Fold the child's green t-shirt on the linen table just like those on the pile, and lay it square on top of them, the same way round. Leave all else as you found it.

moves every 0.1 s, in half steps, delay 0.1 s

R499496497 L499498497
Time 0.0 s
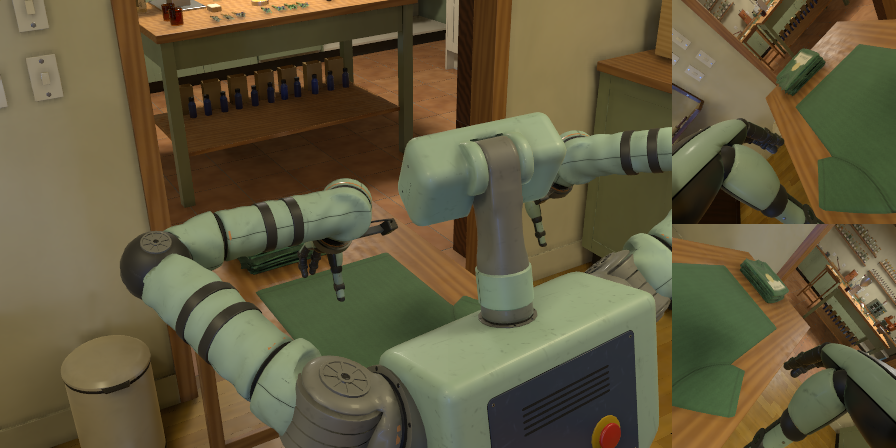C527 R576671575500600500447500585080t513490603i518589604m503590605e648611513 L484667530500600500553500415081t513510603i518411604m503410605e434621469

B500502498
B500508492
B500517484
B500525476
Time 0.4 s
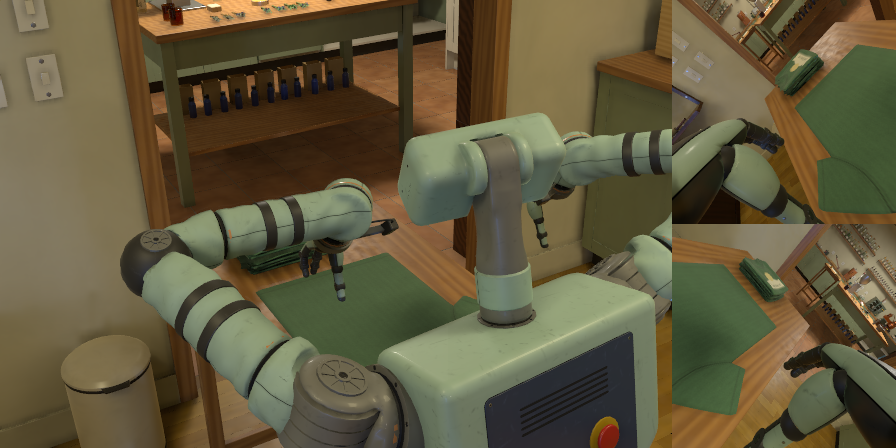C527 R577671573500600499449500586080t513490603i518589604m503590605e647611511 L485667530500600499551500414081t513510603i518411604m503410605e433621469

B500533468
B501540461
B501547454
B501553449
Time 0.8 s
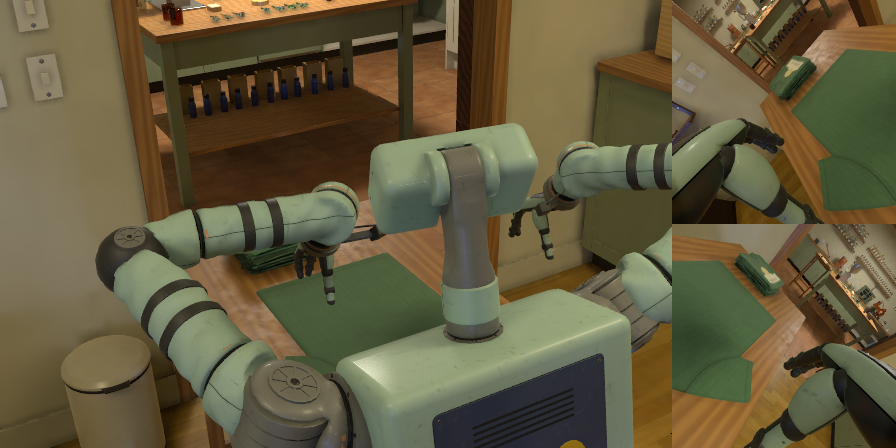C527 R577671561500600500458500591080t513490603i518589604m503590605e642611495 L481667528500600500542500409081t513510603i518411604m503410605e424622473

B502558444
B502562440
B502565436
B503568434
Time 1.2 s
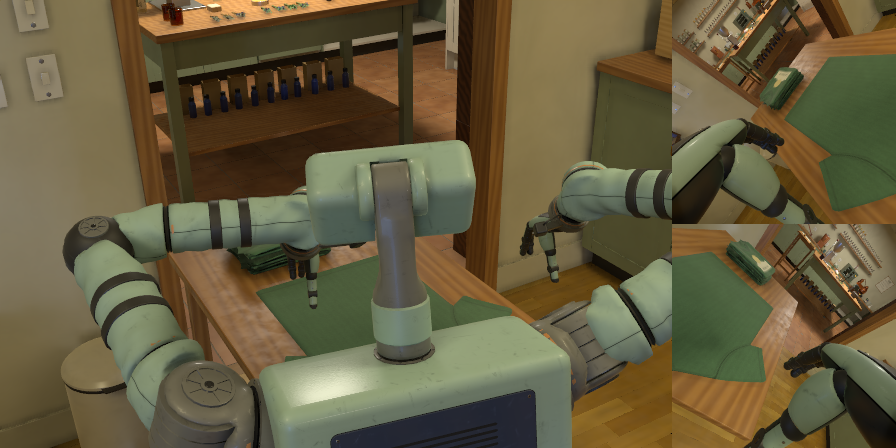C527 R576671542500600500475500597080t513490603i518589604m503590605e629611467 L476667527500600500525500403081t513510603i518411604m503410605e411622482

B503569433
B503570432
B503569433
B503567435
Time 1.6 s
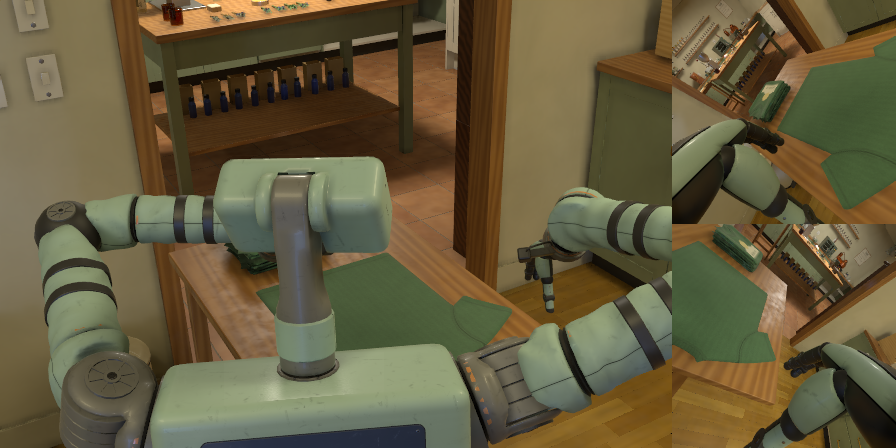C527 R571671521500600500495500600080t513490603i518589604m503590605e607611436 L469667526500600500505500400081t513510603i518411604m503410605e397622495

B502564438
B502561441
B502556446
B501550451
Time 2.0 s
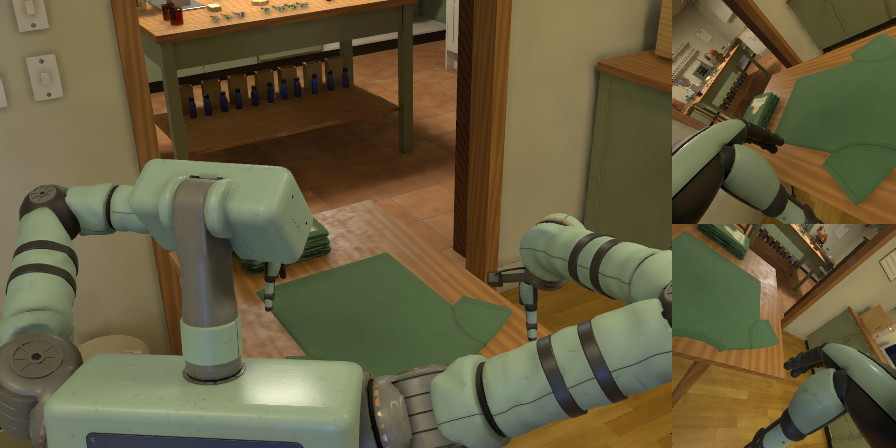C527 R562671502500600500514500599080t513490603i518589604m503590605e581611412 L463667527500600500486500401081t513510603i518411604m503410605e386622511

B501544457
L502496497 B501537464
B500529472
B500522479
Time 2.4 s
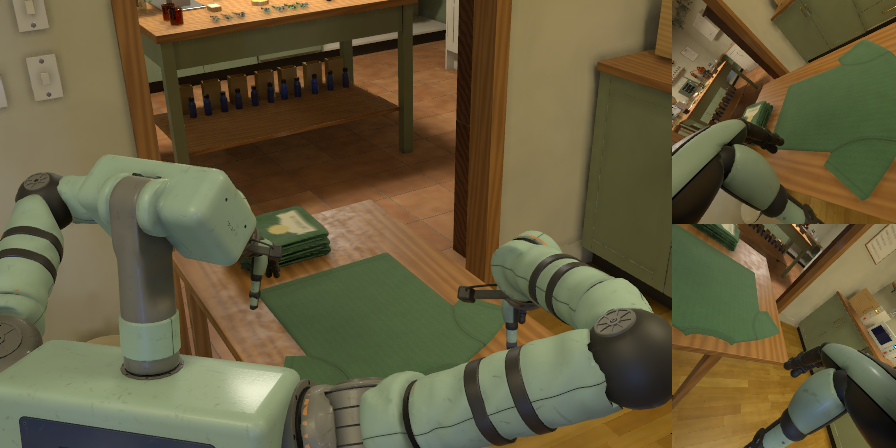C527 R553671491500600500527500596080t513490603i518589604m503590605e557611396 L459667528500600499473500404081t513510603i518411604m503410605e380621524

B500514487
B500505494
hold
hold
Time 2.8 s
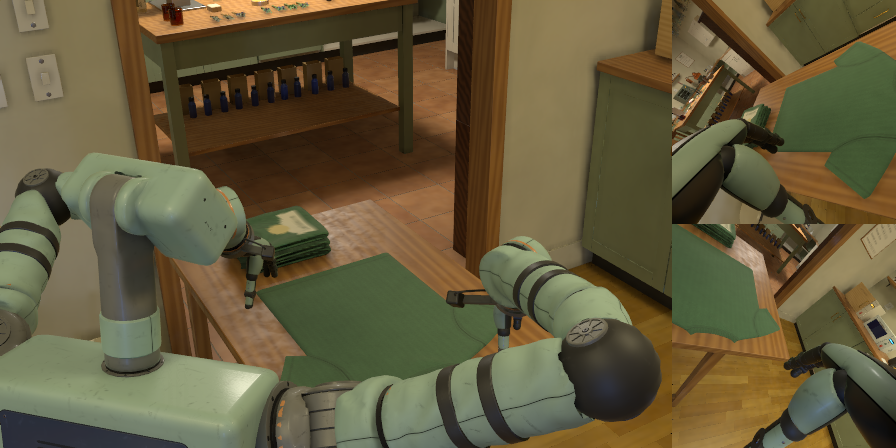C527 R552671489500600500530500595080t513490603i518589604m503590605e553611394 L458667528500600499471500404081t513510603i518411604m503410605e379621526

hold
hold
hold
B501502498
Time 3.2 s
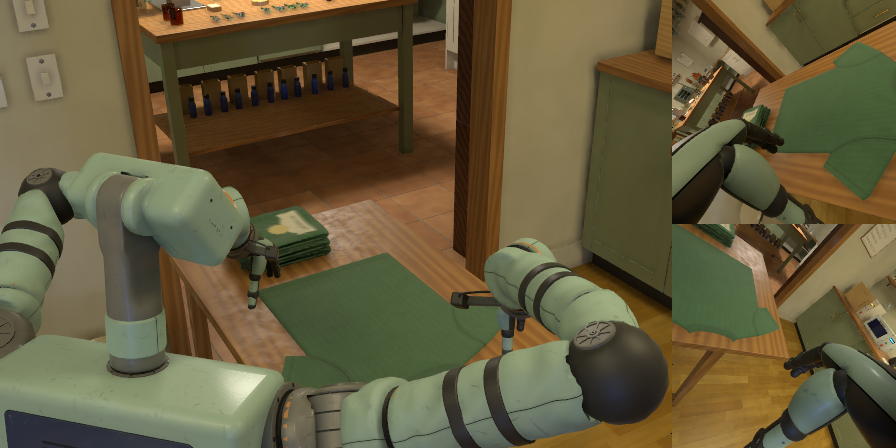C527 R552671489500600500530500595080t513490603i518589604m503590605e553611394 L459667528500600500471500404081t513510603i518411604m503410605e379621526

B502507493
B504514487
B507522480
B510530473
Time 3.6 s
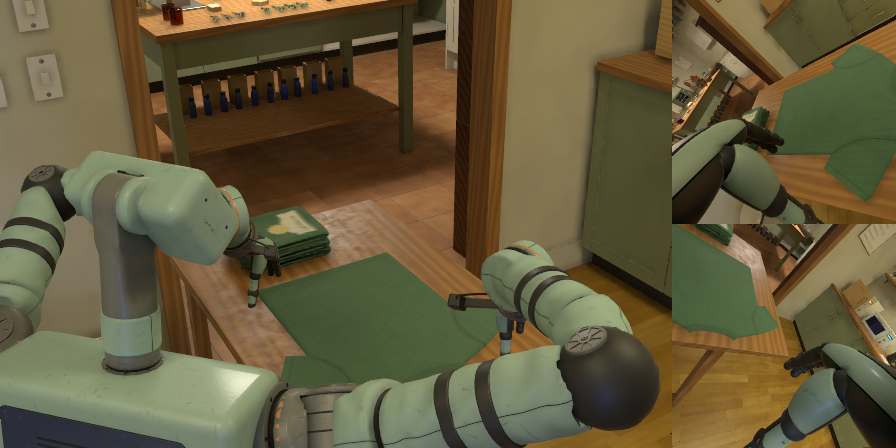C527 R552671487499600500532500595080t513490603i518589604m503590605e550611393 L459667529500600500468500405081t513510603i518411604m503410605e379621529

B512537467
B515543461
B517549455
B518553451
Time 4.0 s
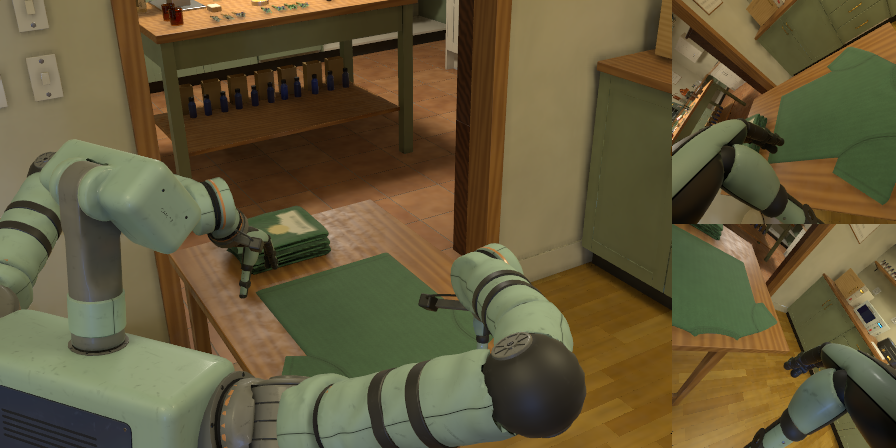C527 R542671484500600500544500590080t513490603i518589604m503590605e528611391 L456667538500600500456500410081t513510603i518411604m503410605e377622549

B520557448
B522561445
B523563442
B523565440
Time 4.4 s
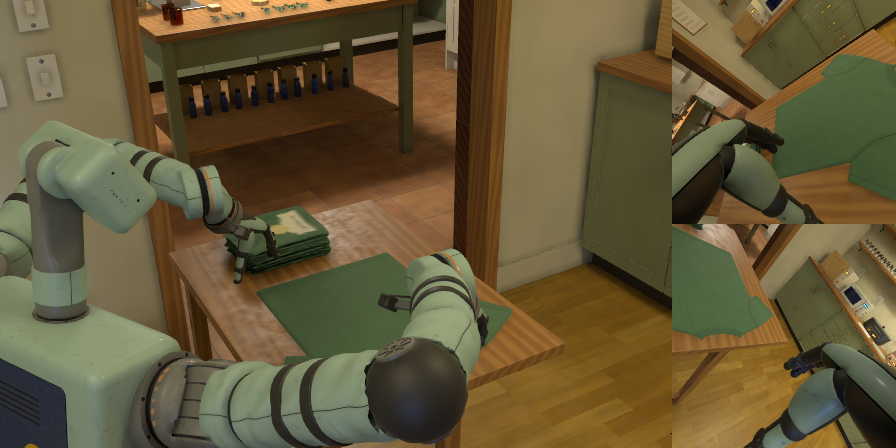C527 R532671482500600500557500582080t513490603i518589604m503590605e508611391 L454667548500600500443500418081t513510603i518411604m503410605e377622567

B524566440
B524565440
B523564441
B522562443
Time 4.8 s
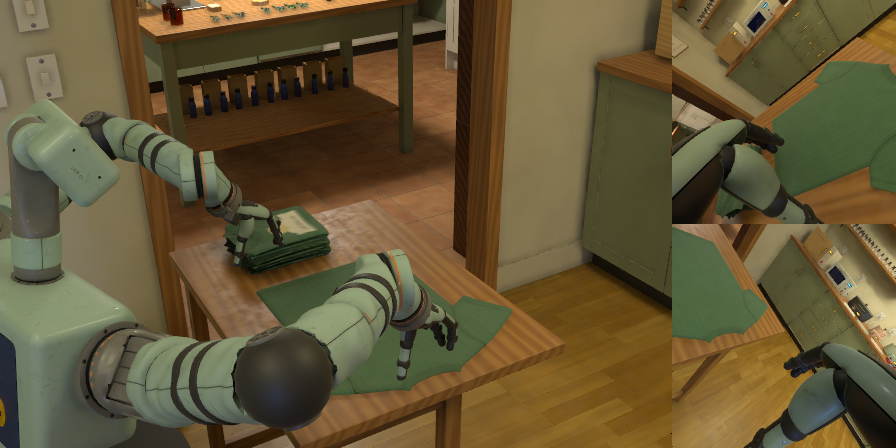C527 R519671482500600500571500570080t513490603i518589604m503590605e479611397 L455667560500600500429500430081t513510603i518411604m503410605e383621593

B521559446
B519555450
B518550454
B516545459
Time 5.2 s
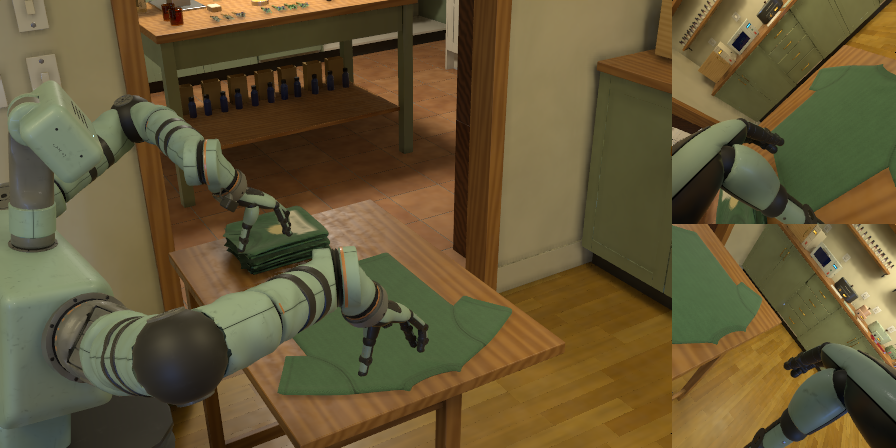C527 R507671483500600500582500558080t513490603i518589604m503590605e453611406 L457667572500600499419500442081t513510603i518411604m503410605e392621616

B513539464
B511532470
B508525477
B506518484
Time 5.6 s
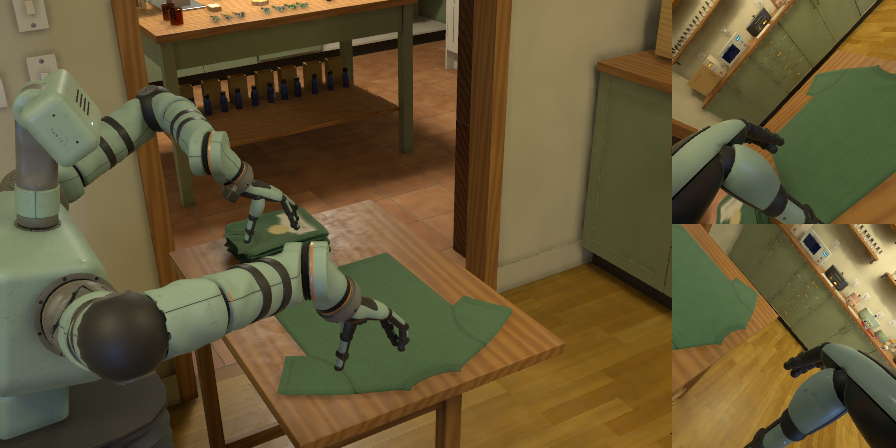C527 R500671485500600500587500549080t513490603i518589604m503590605e437611414 L459667578500600499413500451081t513510603i518411604m503410605e400621630

B503510491
hold
hold
hold
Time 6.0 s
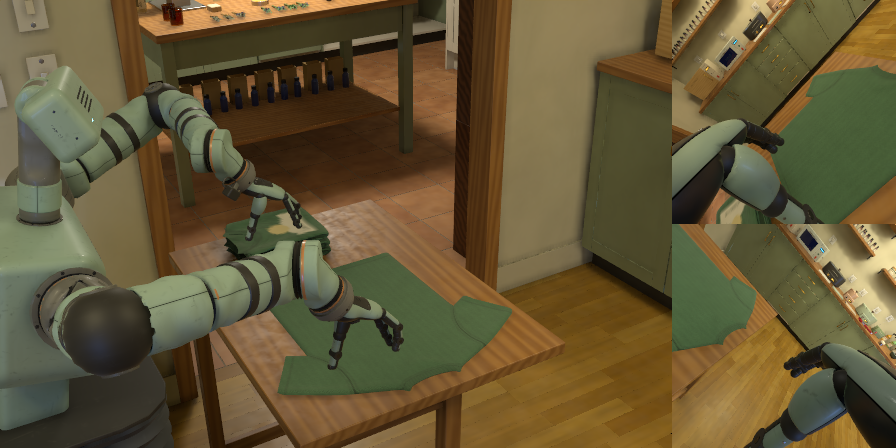C527 R498671485500600500588500547080t513490603i518589604m503590605e432611417 L460667579500600500412500453081t513510603i518411604m503410605e402621634

hold
hold
R486500519500504500500t500501501i500499501m500498500 L493506515t500499500i500501500m500502500
R478504533500506500500t500507501i500493501m500493500 L488514523t500493501i500507501m500507500
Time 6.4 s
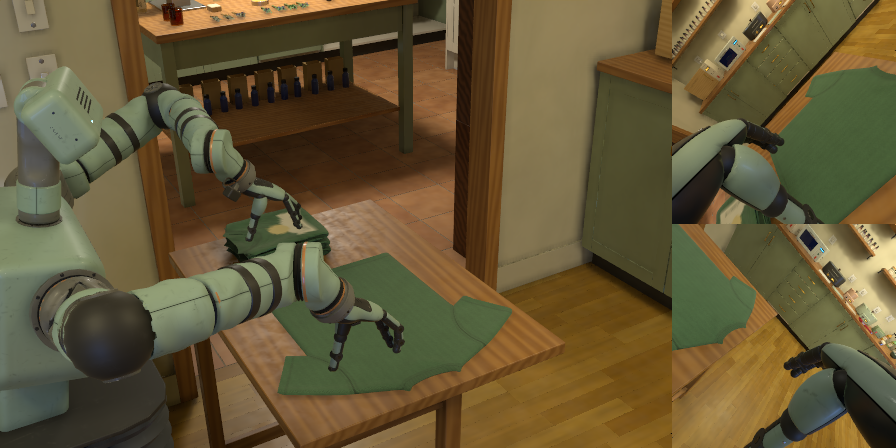C527 R498671486500600500588500547080t513490603i518589604m503590605e433611417 L460667579500600500412500453081t513510603i518411604m503410605e402621634

R472510542500508500500t500511501i500488501m500488500 L485518528t500489501i500512501m500512500
R469514544500508500500t500515501i500490500m500488500 L486522531t500485501i500514501m500512500
R467516548500510500500t500512500i500494499m500488500 L486526534t500487500i500512500m500512500
R466518549500510500500t500512500i500493499m500488500 L486528534500502500500t500488500i500511500m500512500
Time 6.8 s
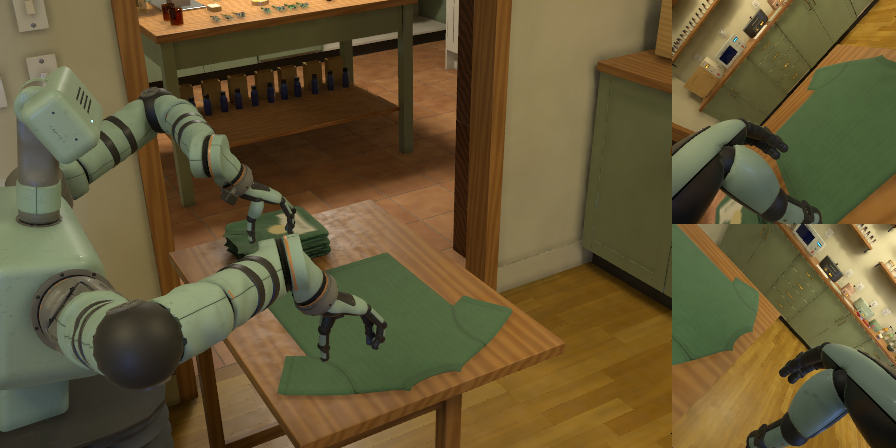C527 R492674495499600500591501541061t513503605i518576606m503577605e439615418 L457672586500600500412500453061t513497605i518425606m504423605e398625639

R466522552500512500500t500505500i500490500m500489500 L485532536t500488500i500511500m500512500
R465524554500512500500t500506500i500490500m500495500 L485534536t500494500i500505500m500507500
R464528555500512500500t500504500i500495500m500497500 L485536536t500496500i500505500m500505500
R464532555498512499500m500498500e585616568 L485538536t500497500m500504500
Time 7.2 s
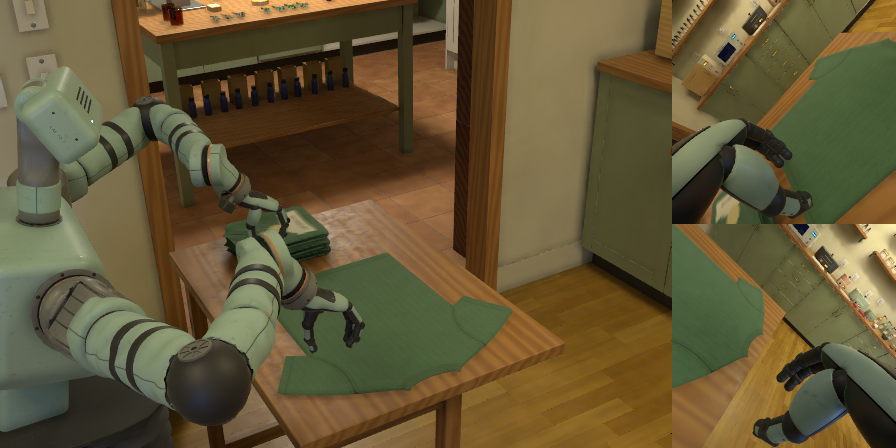C527 R485681508499600500595501531041t513512605i518565606m503566605e459636425 L455681594500600499411500454038t513486605i518436606m504436605e391633646

R464532551498512499500t501513498i500492499m500494499e574688594 L486538534t500492499i500507499m500503499
R469532544498514499500t500501500i500498500m500499500e544724616 L489536530t500499500i500501500m500501500
R472536542498514499500i500501500e516670613 L490538529t499500500
R471538548499512497500e516566582 L488542528500502500500t500502500
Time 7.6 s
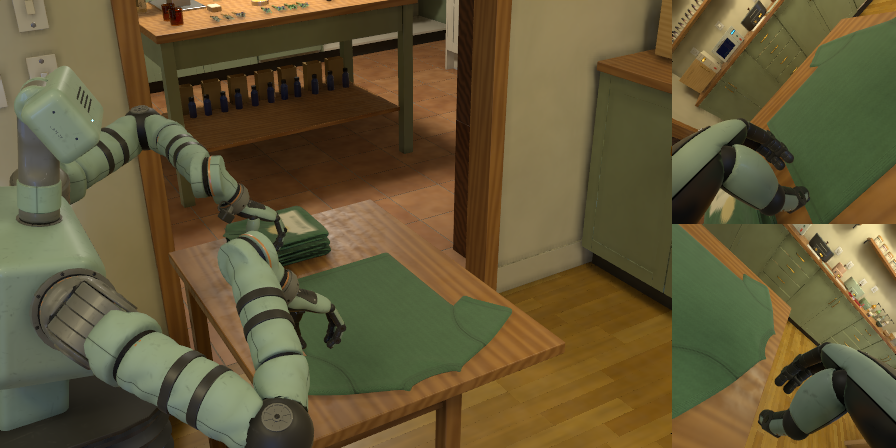C527 R478689518499600500598501522034t513517604i518562605m503563605e470675447 L453690602500600500411500454031t513482604i518439605m504438605e385640650

R468540549498512499500e528490554 L488542528
R470540542498514499500e532464547 L489542526
R472540539500512500500e528468547 L493544524
R476542537502510501500e520478547 L494544522
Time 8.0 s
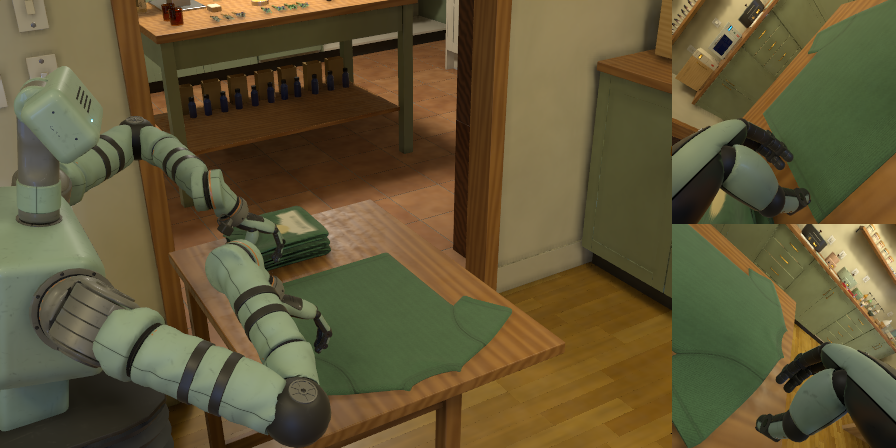C527 R473697527501600499599499514037t513514605i518565605m503564605e475671456 L451699607500600499411499455033t513483604i518438606m504438605e381645652

R479544534501508503500e514490546 L494542517
R483544532499508502500e511496544 L493540515501500498500
R485544528500506500500e506502541 L494538513
R487542525502506501500e503508534 L494536513
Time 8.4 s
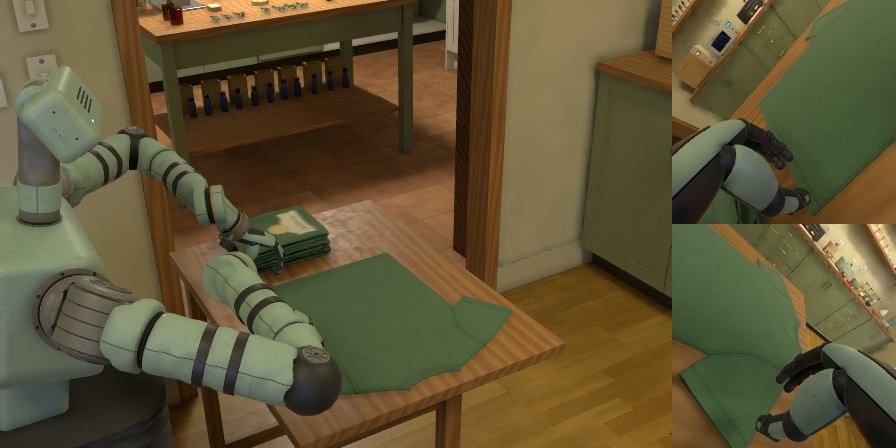C527 R469709536500600499600500507037t513514605i518565605m503564605e479667469 L450710611500600500411500455033t513483604i518438606m504438605e377652653

R491538523e500510531 L497532510
R493534519500504500500e499512525 L498528508
R494522513e497512517 L498518503
hold
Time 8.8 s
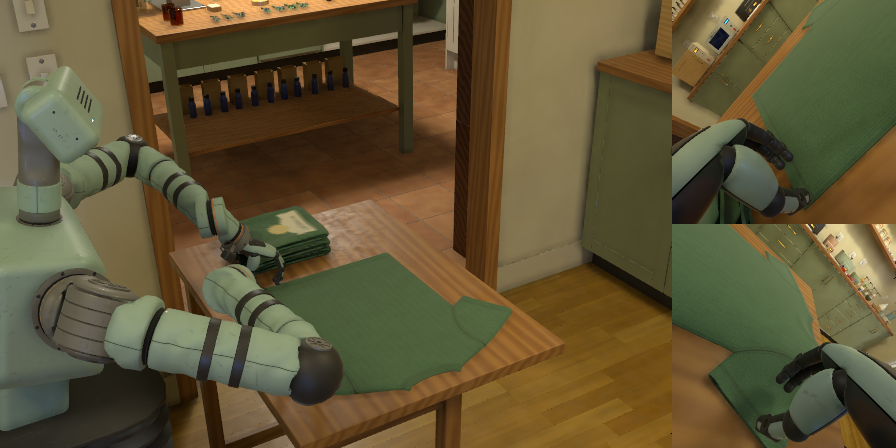C527 R467717540500600499600500503037t513514605i518565605m503564605e479669474 L449717613500600500411500455033t513483604i518438606m504438605e375656654

hold
hold
hold
hold
L498494499
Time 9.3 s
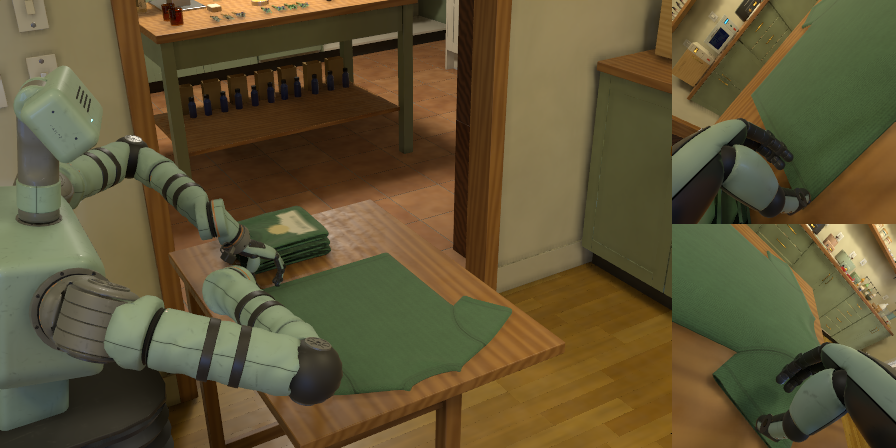C527 R467717540500600499600500504037t513514605i518565605m503564605e479669474 L449717613500600500411500455033t513483604i518438606m504438605e375656654

hold
hold
hold
R497500498 L498500496
R498506499501500498500 L498506496501500498500
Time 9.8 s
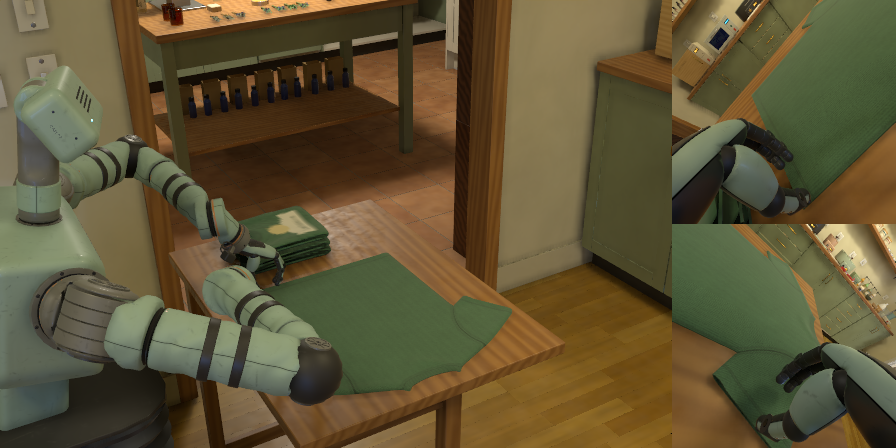C527 R467717540500600499600500504037t513514605i518565605m503564605e479669474 L449717613500600500411500455033t513483604i518438606m504438605e375656654

R498510499 L499510497502500497500
R498512499501498498500 L500512496502500497500
R499510497 L499508495502500497500
R499508497501498498500 L498504496502500497500
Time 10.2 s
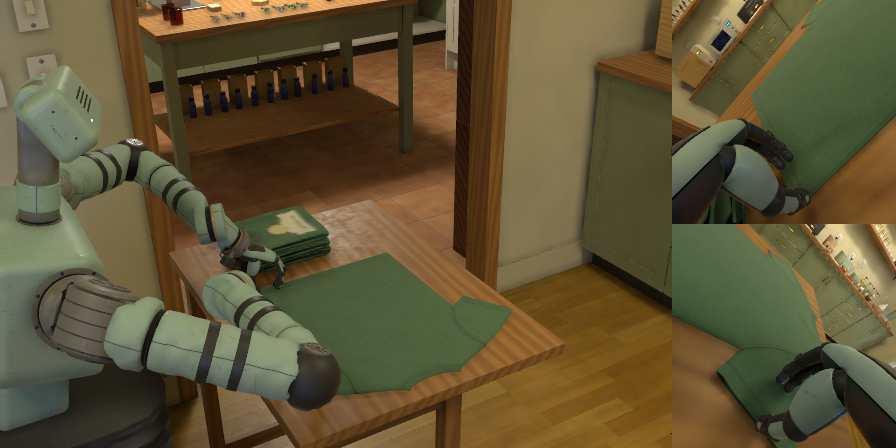C527 R467720541501600500600499505037t513514605i518565605m503564605e478672473 L450719613502600501411502455033t513483604i518438606m504438605e376658653

R498506499 L498502499
Rm500501500 L498500499
hold
R498502499 L501500498
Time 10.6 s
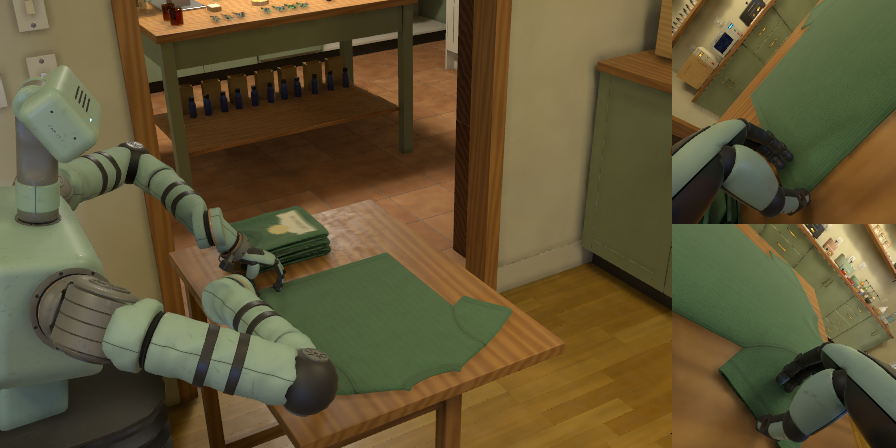C527 R467720540502600500600498505037t513514604i518565605m503564605e477673473 L449720612504600502411504455033t513483604i518438606m504438605e375659653

hold
R498500499t500499500 L498500499
hold
Lm500501500
Rm500501501
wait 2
R499500497t500503500i500496500m500497500 L500500500t500497500i500505500m500504500
R501500498t500505500i500495500m500495500 L502500501t500496500i500506500m500505500
